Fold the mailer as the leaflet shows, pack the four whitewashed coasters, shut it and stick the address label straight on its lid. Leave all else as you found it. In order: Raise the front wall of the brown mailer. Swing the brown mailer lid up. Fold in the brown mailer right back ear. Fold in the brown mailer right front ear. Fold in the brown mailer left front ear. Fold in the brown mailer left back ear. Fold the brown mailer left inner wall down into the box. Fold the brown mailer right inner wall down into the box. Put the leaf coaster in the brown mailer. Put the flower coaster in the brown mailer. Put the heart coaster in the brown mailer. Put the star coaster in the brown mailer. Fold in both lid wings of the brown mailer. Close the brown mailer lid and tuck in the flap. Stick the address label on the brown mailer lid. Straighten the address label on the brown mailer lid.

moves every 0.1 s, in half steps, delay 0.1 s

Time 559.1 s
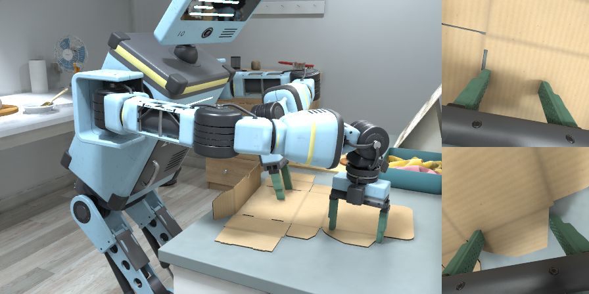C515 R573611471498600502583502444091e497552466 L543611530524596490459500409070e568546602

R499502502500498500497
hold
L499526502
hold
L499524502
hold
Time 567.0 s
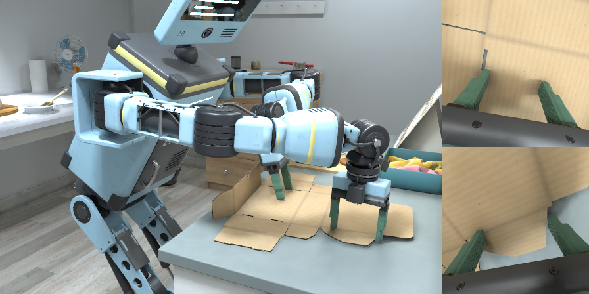C515 R573610471499600502583502444087e497551465 L543611530524597490459501409070e568546602

R497476507510498495500
R495474509514498492500
R493474508518498492500
R492474510521498491500
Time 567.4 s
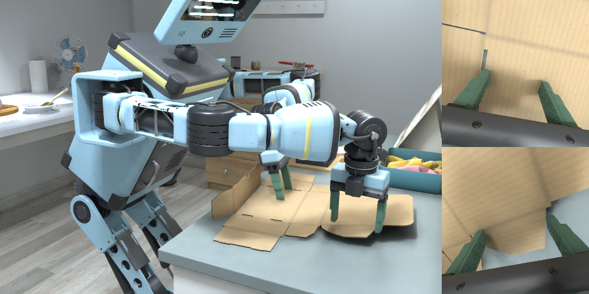C515 R573604471505599510583502444085e493550461 L543611530524597490459501409070e568546602

R490474509521498489500
R490474509521500489500
R492472503521504489497
R495472507520508488500
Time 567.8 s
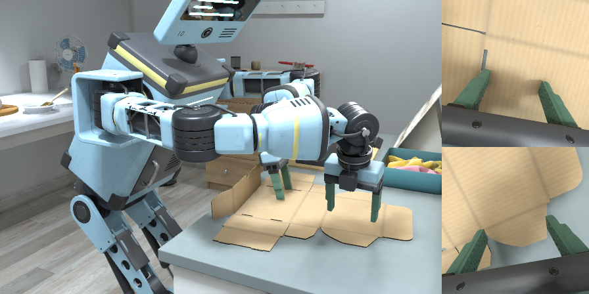C515 R570597473514596525583503444084e486551455 L543611530524597490459501409070e568546602

R496472509512514492500
R496474511505520498497e482484486
R496474511502520501500
R495474509500518500497
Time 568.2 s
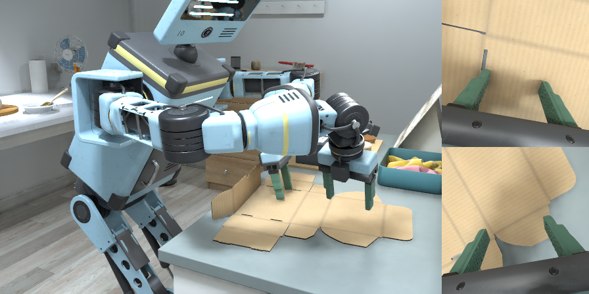C515 R569591475521594528575503434078e482549451 L543611530524597490459501409070e568546602

R493474506
R490472505
R485470505
R481472504500498500500
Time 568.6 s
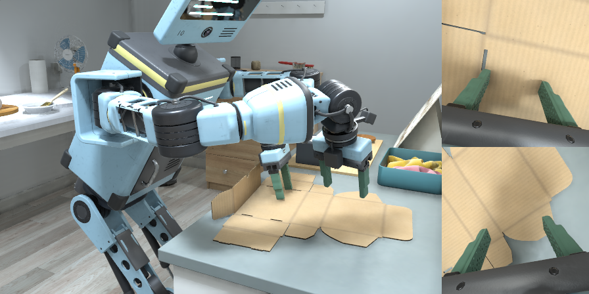C515 R566585477522594527572503430075e479546450 L543611530524597490459501409070e568546602

R489484502
R498496499501498503503
hold
R503502499500500500497
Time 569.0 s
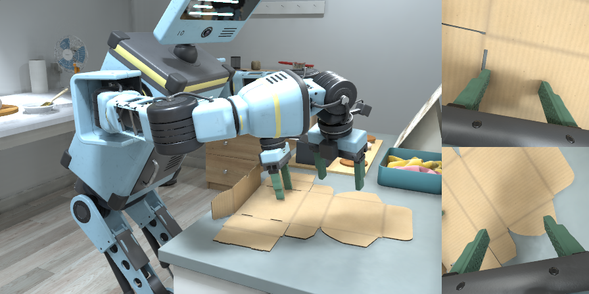C515 R565582477521594527573504431078e478545449 L543611530524597490459501409070e568546602

hold
hold
hold
R495516509497490501488
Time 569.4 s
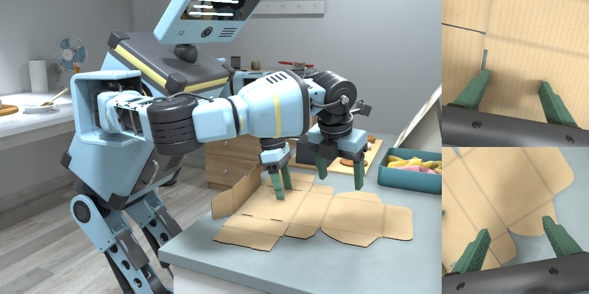C515 R565582477522594527572503431075e478545449 L543611530524597490459501409070e568546602

R486528518496482500477
R485536522495480502500
R483538521497480503489
R483534521497480501500
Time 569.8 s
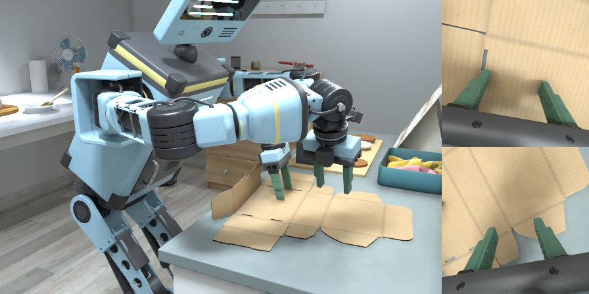C515 R561589482517595527582502442041e478548449 L543611530524597490459501409070e568546602

R484530519496480500489e499504497
R483530517495482502500
R483532517495482502490
R483534517497480501500
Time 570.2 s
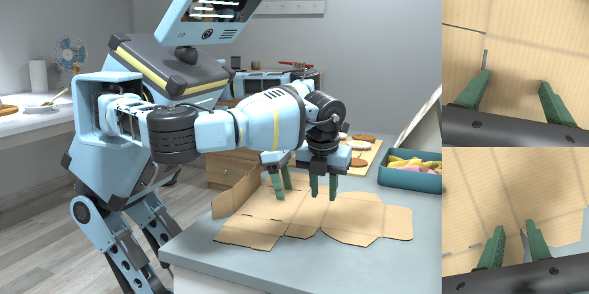C515 R557596486512596525589500454020e477550448 L543611530524597490459501409070e568546602

R483534517497480501493
R487532512497488501500
R491528512499496502495
R494528510
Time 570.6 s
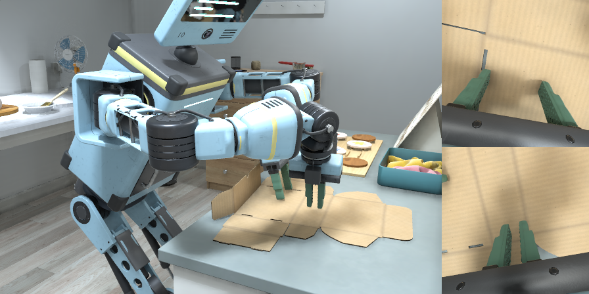C515 R553602489509596525593501463006e477553448 L543611530524597490459501409070e568546602

R496530511500500500493
R496530511
R494528510
R497518507
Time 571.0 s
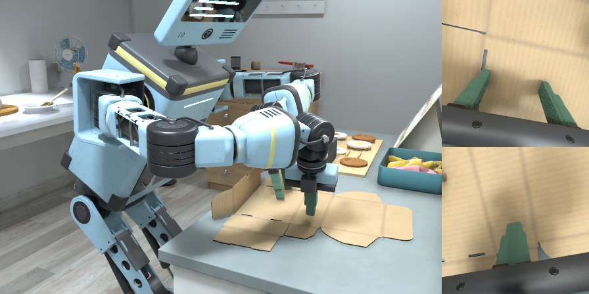C515 R552608492509596525593501463000e476556448 L543611530524597490459501409070e568546602

hold
hold
R501502498
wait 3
R503504499
R503506499
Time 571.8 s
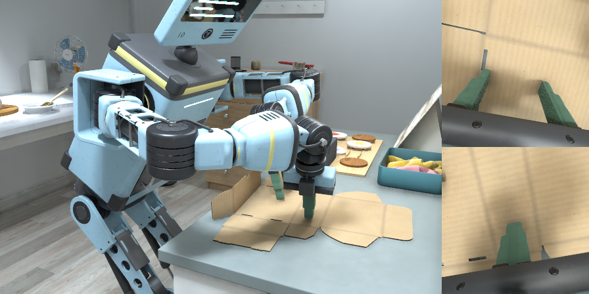C515 R552609492509596525593500463000e476557448 L543611530524597490459501409070e568546602

R503506499500502500500
R503506499
R501506498
R501506498
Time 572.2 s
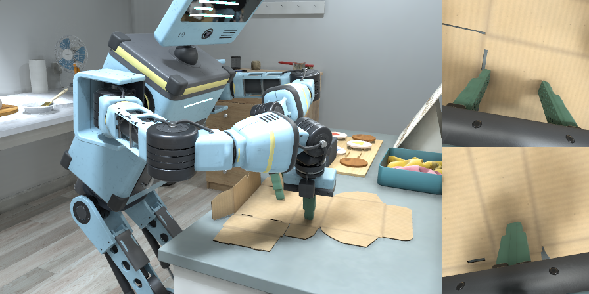C515 R552610492510596524593500462000e476557448 L543611530524597490459501409070e568546602

R501508498
R503502499
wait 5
R500502500
R500506500
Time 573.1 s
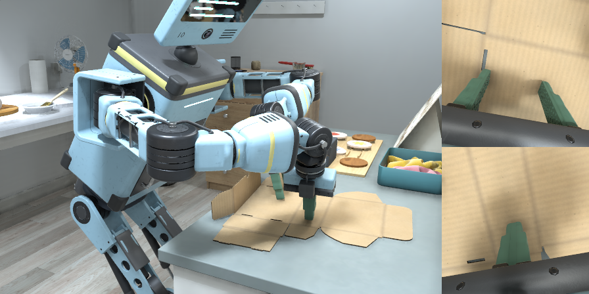C515 R552610492510596524593500462000e476557448 L543611530524597490459501409070e568546602

R501512498
R501516498
R501520498
R501522498
hold
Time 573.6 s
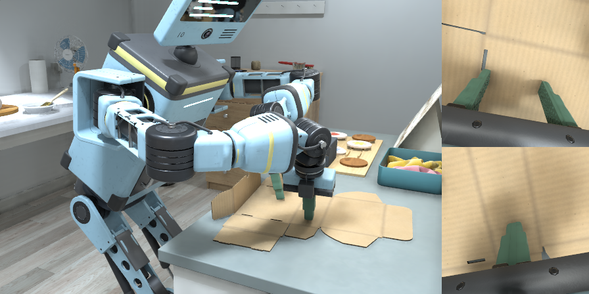C515 R552610492510596525593500462000e476558448 L543611530524596489459501409070e568546602

L499526502
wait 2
L502490501500492504495
L503474503501486509490
L504456500499484508500
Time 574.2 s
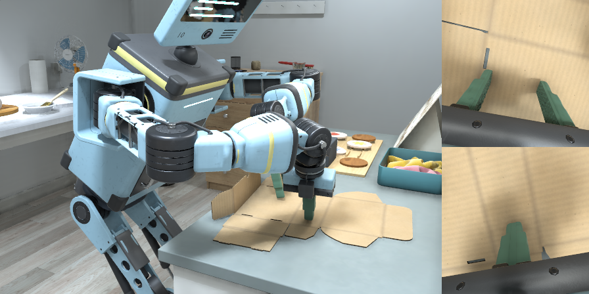C515 R552610492510596525593500462000e476558448 L543608530522597491463500407060e568545603

L502450501499482508497
L497452501496478509500
L494462504493472512496
L492468503490470513500
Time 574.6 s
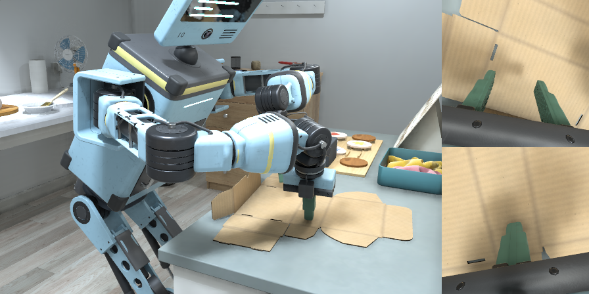C515 R552610492510596525593500462000e476558448 L542598531517598491480495402053e568542605

L492470503490470513497
L493470502492472514500
L492472503492472514500
L490484503493470512500
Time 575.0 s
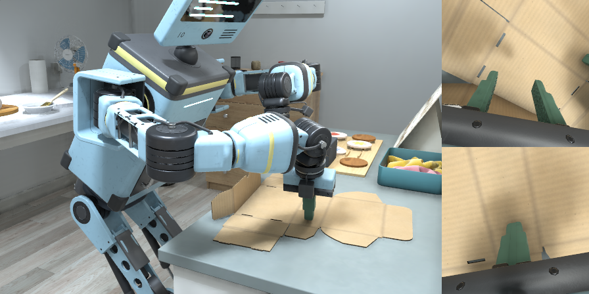C515 R552610492510596525593500462000e476558448 L540591532509599487503487401050e569540608

L488494504496472511500
L485498505496472511500
L485500505495472513503
L488500504495472513500
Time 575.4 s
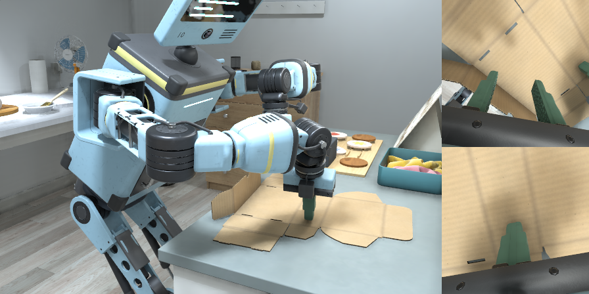C515 R552610492510596525593500462000e476558448 L536589533503599485526484405053e570542610

L488500504496472511494
L488500504496472511500
L487498506496474511495e503496514
L487498506496474511500
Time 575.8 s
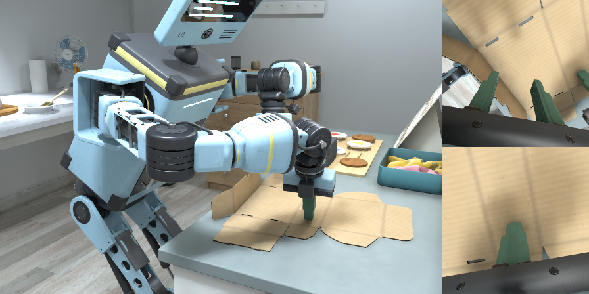C515 R552610492510596525593500462000e476557448 L533589535498598481546484413045e571542613

L488498504495472513500
L488500504495472513500
L488498504496472511500
L486498503496472511500
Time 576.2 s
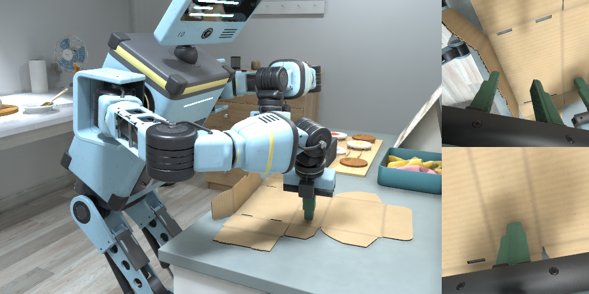C515 R552610492510596525593500462000e476557448 L530588536494597477565486425045e571543615

L488498504496472511503
L490502505498474512500
L490506503498478512494
L489506500498480512500
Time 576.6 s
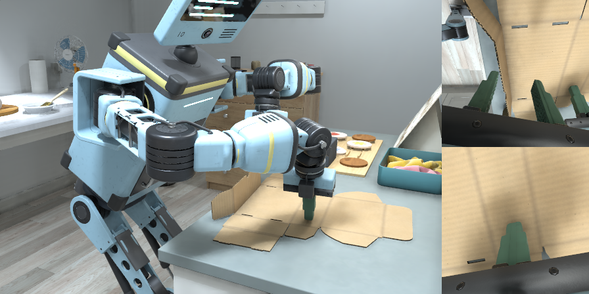C515 R552610492510596525593500462000e476557448 L527588537491596472580490440043e572545618

L489506500498480512500
L491508501498480510500
L490508503498480510500
L490508503498478512500
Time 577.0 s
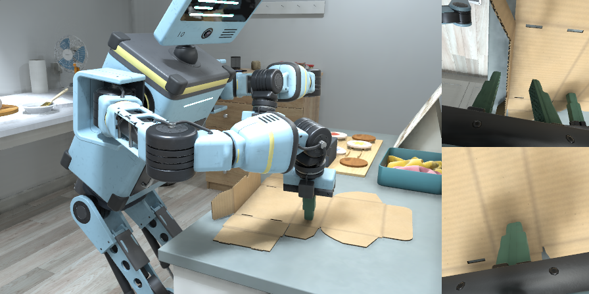C515 R552610492510596525593500462000e476557448 L524589537488594469588496453042e572547619

L493508502498480510503
L497504501500488506500
L500502500499496502495
hold
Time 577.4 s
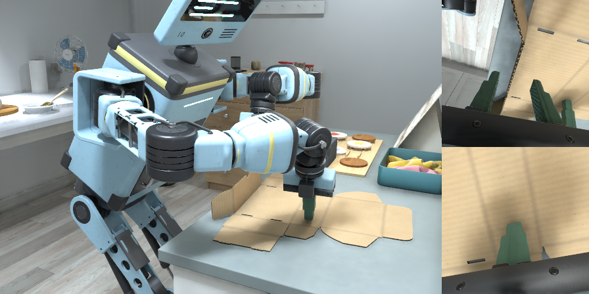C515 R552610492510596525593500462000e476557448 L523590538487593467593500462043e572548620

hold
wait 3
L503502497
L504502495
hold
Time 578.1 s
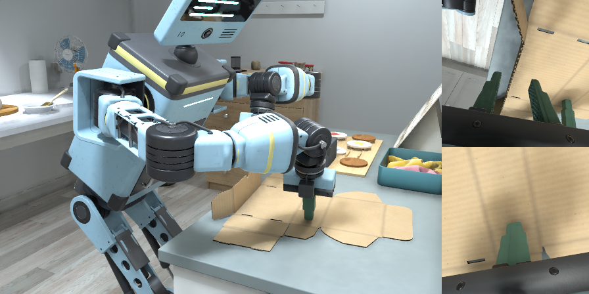C515 R552610492510596525593500462000e476557448 L523590538487593467593500462040e572549620

hold
L503502499
hold
L503504499502500501494
L501512496
L500522494500500500494
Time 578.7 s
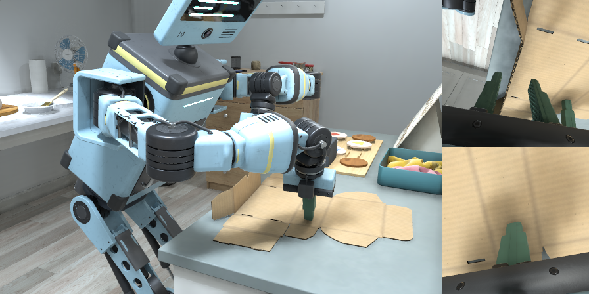C515 R552610492510596525593500462000e476557448 L523591538487594467593500462034e572549620

L501526492500502500500
L501526492502502501494
L500526494e498506493
L500526496500500500494
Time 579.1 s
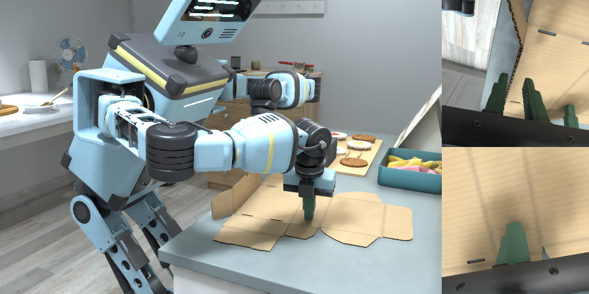C515 R552610492510596525593500462000e476557448 L523596536486594468592501461022e572552619

L500526494500500500500
L498524493
L500516494502500501500
L501506496
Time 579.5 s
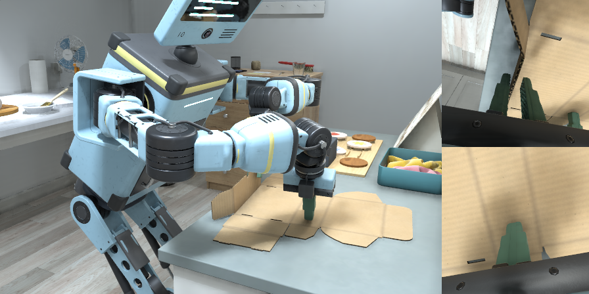C515 R552610492510596525593500462000e476557448 L522601535486594468592501461016e572554617

hold
L503502499500500500494
L503502499
L503500499500500500496
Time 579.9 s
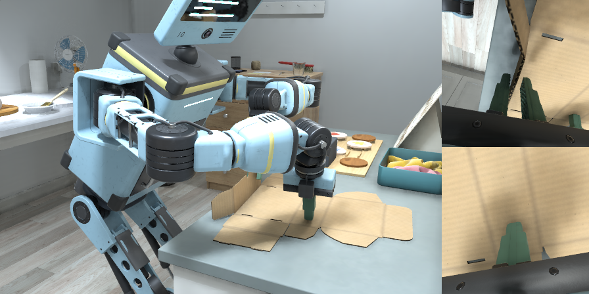C515 R552610492510596525593500462000e476557448 L522602535486594469592501462010e572554617

L503500499500500500497
L503500499500500500497
hold
hold
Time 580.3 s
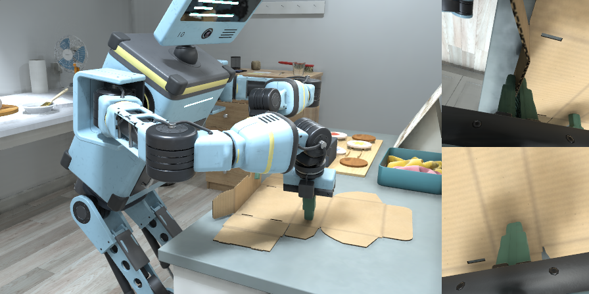C515 R552610492510596525593500462000e476557448 L523601535486594468592500461003e572554617

hold
L501502498500500500497
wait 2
L501500498501498503504
hold
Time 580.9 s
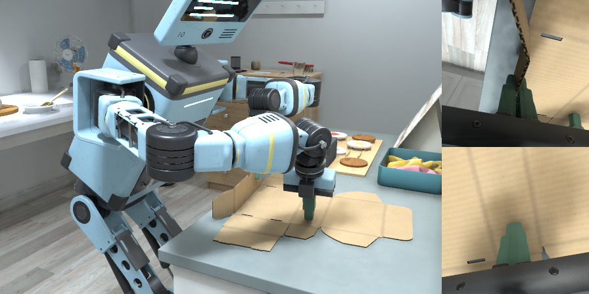C515 R552610492510596525593500462000e476557448 L523601535486594468592500461003e572554617

hold
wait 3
L503498499502500505500
L503492497503500508500
L507484498506500513500
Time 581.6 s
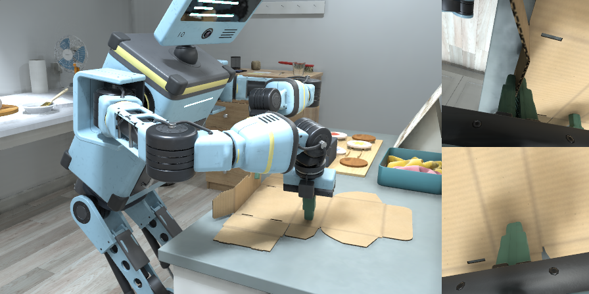C515 R552610492510596525593500462000e476557448 L523601535484594469592503461003e572554617

L509478499507500516500
L511474498509498521500
L514472497510498525500
R501522498 L517470496511498526500
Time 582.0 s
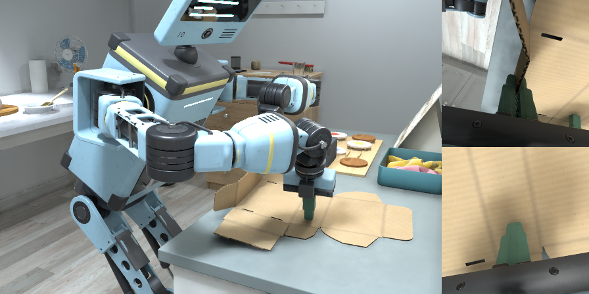C515 R552610492510596525593500462000e476557448 L524596534472593474591517462003e572554618

L517470494511498526500
L520472493511498526500
L523474492511498528500
L523474490510498525500
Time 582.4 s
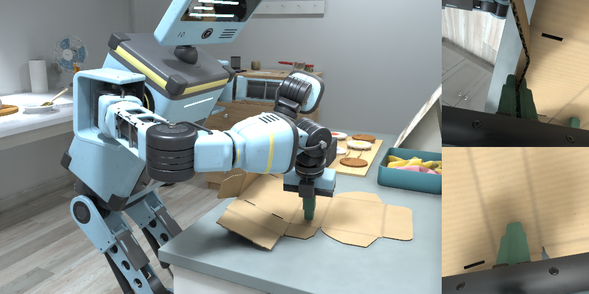C515 R552610492510596525593500462000e476557448 L528590533454587482585537464003e572556616

L523472490510498525500
L523474490510498525500
L526476489510498525500
L528476487511498528500
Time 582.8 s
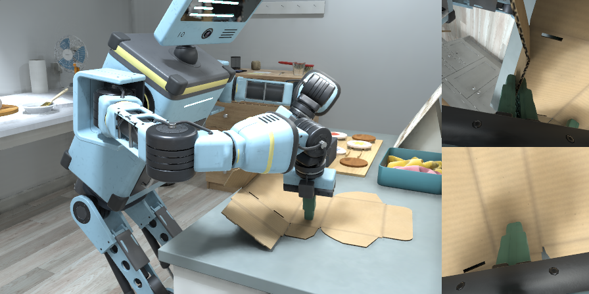C515 R552610492510596525593500462000e476557448 L533584531439578488577555468003e571557612

L528480487511498528500
L527482487508498523500
L524484488507498520500
L521488491507498520500
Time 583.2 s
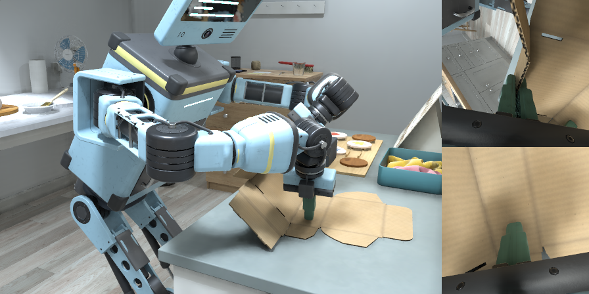C515 R552610492510596525593500462000e476557448 L539580528426566494565571472003e569558606

L517492494505498515500
L510496497503498510500
L504498500
hold
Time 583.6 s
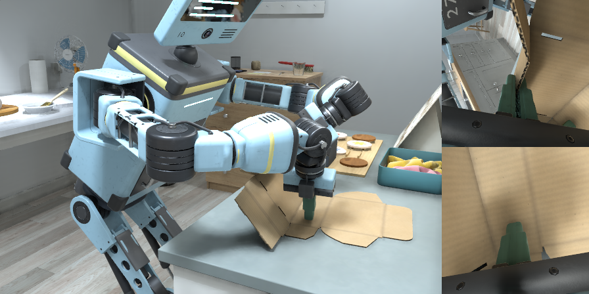C515 R552610492510596525593500462000e476557448 L541579527420560496559577475003e568559604

hold
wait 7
L492506505494498489500
L479514511490498477500
L473520513487498473500e514488542
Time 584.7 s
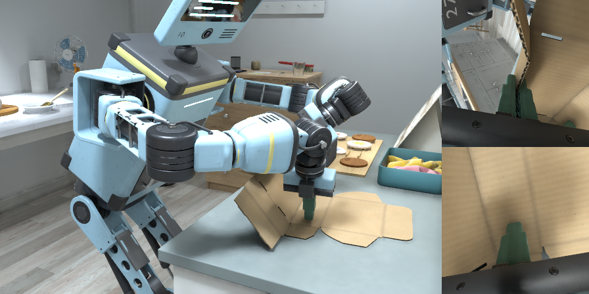C515 R552610492510596525593500462000e476557448 L539579528424565494564572473003e569558607

L476524512487498473500
L476526512487498472500
R501518498 L477528510489498472500
R500494496 L484522507493500480500
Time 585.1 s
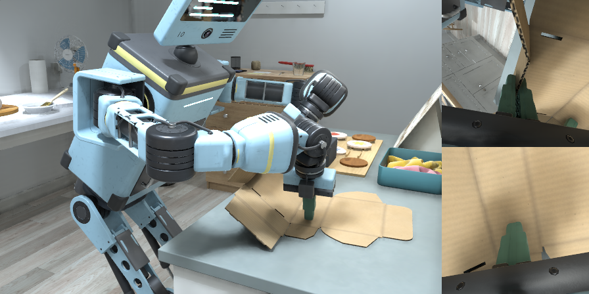C515 R552610492510596525593500462000e476557448 L533584531440579487578554467003e571556614

R497462490499500502520 L492514503496500488500
R499422487 L492510503497498492500
R499406487501500498527 L489510506495500490500
R502428490 L483512511495500485500
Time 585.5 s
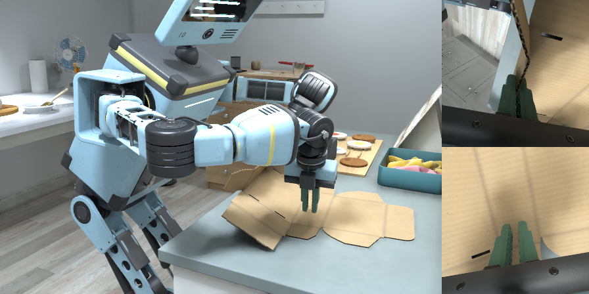C515 R552599490509597524593501462025e475552447 L531587532448584483583545466003e572555616

R505456493503500499510 L479518511492500482500
R506470496e504482501 L474526511491500479500
R508472497503500499510e504484501 L472530511490500477500
R506472496e503488503 L472532513490502475500e501486503
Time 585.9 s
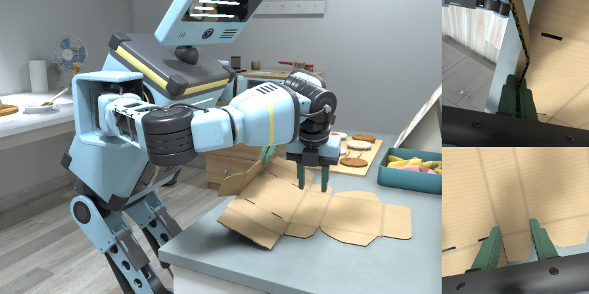C515 R552589489510596526593500462047e476548447 L525592534461589477588530464003e572555619

R506472496503500499510e503488503 L470532512492502476500e499484497
R506472496504500500500 L472530513492500477500
R506476496504500500510 L477528510491500479500
R508472497 L484522507494500483500
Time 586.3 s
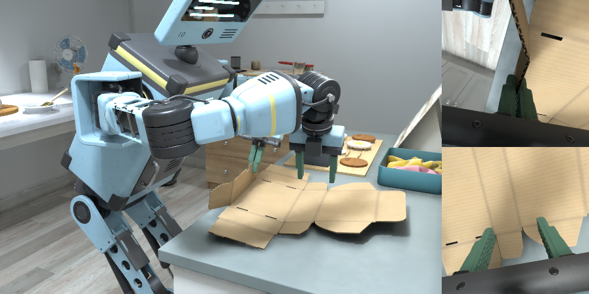C515 R554583488511595529593501462067e476546448 L519599537478593471592510462003e572553618

R507472494503500499510 L490516505496500488500
R505474493503500499500 L495510502498500493500
R505474493503500499510
R507472494503500499500
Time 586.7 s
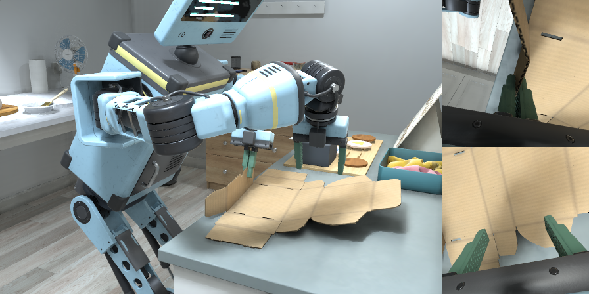C515 R555577487512595530593501462087e477544448 L517601537485594468593501462003e572552617

R508476495503500499500
R505486498
hold
R500500500
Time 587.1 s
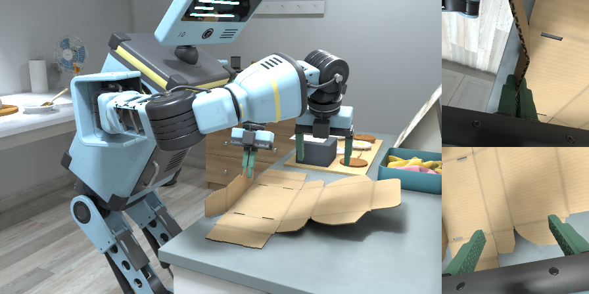C515 R556572486512594532593501462090e478542449 L517601537485594468593501462003e572552617

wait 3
L499500502
R498500499 L497500501
L497500501
hold
hold
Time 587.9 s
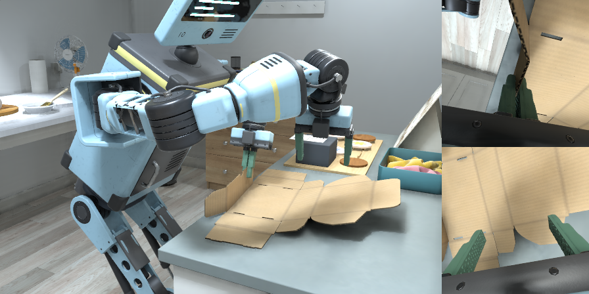C515 R556572486512594532593501462090e478542449 L517601538485594468593501462003e572552617

L500500500500502500514
L500500500500502500512
hold
hold
